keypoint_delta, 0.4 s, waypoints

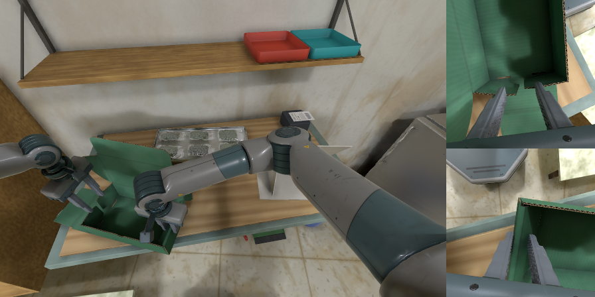R -171 643 263, -4 100 8, -97 -6 23, 26. L -445 617 343, 4 100 3, -22 3 -97, 51. Base. Head 0 46. Camera 1540, 0 72 69, 100 0 0

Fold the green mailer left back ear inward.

R497511502503498499519503495 L499509498500499494502500503 B500500500
